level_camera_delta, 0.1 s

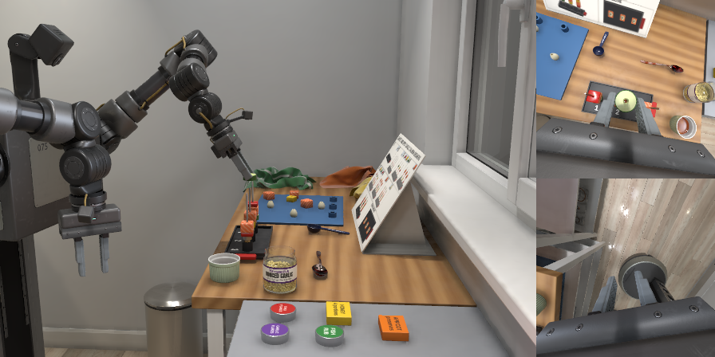R -348 409 1062, 0 100 0, -89 0 -46, 32. L -56 309 1494, 53 85 -4, -7 0 -100, 35. Base. Camera 511, 0 21 98, 100 0 0

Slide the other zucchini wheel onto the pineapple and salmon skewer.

R500500500 L500500500500500500494 B500500500
